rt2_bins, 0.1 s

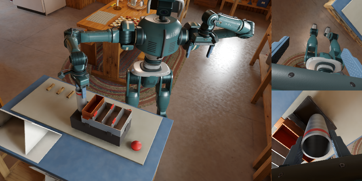R 406 -483 246, 0 0 -100, -87 -49 0, 52. L 317 149 418, 0 0 -100, 0 -100 0, 110. Base. Camera 1257 -388 1000, -74 17 -65, 14 99 9

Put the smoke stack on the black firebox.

0 128 128 126 128 128 128 157 128 128 128 128 128 128 0 128 128 128
